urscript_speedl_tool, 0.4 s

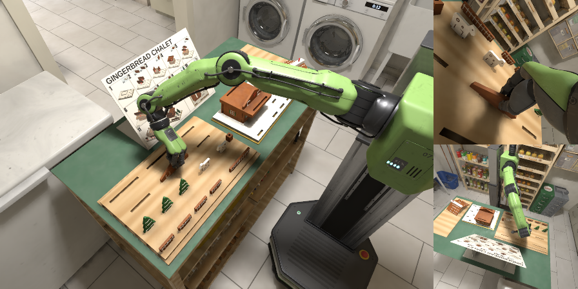R -153 777 540, -17 96 -23, 79 -1 -61, 4, tips 15 35 124, 24 53 126, 6 54 125, -10 41 63. Base. Camera 836, -1 78 62, 100 1 0

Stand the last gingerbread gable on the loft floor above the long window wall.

speedl(in_tool([-0.016, 0.000, -0.058, 0.00, 0.00, 0.00]), a=5)
rq_move(255)
set_thumb([0.000, 0.000, 0.000])
set_index([0.000, 0.000, 0.000])
set_middle([0.000, 0.000, 0.000])
set_ring([0.000, 0.000, -0.008])
set_base([0.000, 0.000, 0.000])
